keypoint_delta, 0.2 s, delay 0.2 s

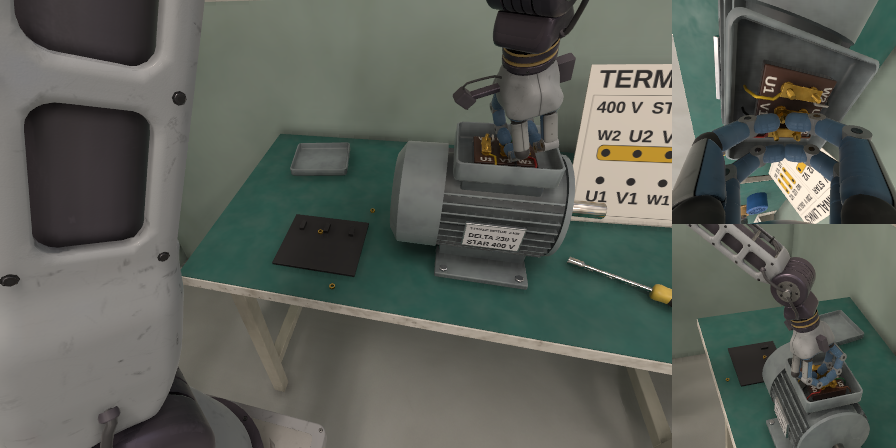R 264 303 486, 27 93 23, -6 -22 97, 5, tips 18 -11 130, 18 9 131, -18 7 129, -18 -6 129. Base. Camera 535, -5 68 73, 100 7 0

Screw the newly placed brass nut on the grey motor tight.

R494500507506499482518501472t500503498i500494497m500497498r500503498 B500500500
